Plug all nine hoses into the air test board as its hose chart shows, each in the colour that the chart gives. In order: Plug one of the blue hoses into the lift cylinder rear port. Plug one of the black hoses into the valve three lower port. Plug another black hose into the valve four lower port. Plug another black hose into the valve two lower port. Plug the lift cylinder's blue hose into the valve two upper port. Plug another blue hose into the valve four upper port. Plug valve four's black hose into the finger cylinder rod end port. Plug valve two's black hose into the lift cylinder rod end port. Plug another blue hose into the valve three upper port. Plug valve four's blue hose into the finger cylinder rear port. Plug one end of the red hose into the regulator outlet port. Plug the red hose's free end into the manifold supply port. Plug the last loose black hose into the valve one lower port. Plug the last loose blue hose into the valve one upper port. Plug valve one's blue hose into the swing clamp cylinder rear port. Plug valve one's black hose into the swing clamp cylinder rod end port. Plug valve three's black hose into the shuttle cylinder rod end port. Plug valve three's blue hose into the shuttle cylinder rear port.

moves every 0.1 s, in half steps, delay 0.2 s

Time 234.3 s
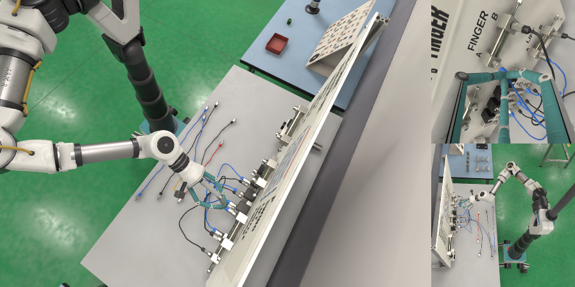C567 R505688275563561452451579537000t500501695i504509697m495507698e376614294

R489496508
R486498510
R484498512
R486498512
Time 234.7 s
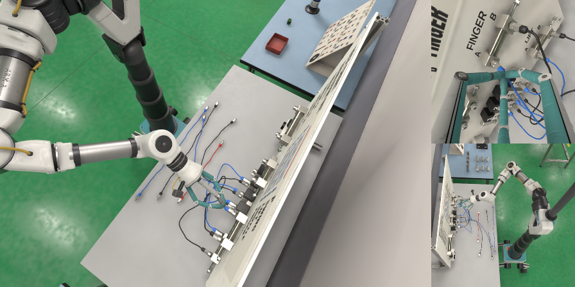C567 R504688275563561452451579536000t500499696i504506697m495505698e374614294

hold
hold
Rt500513495
hold
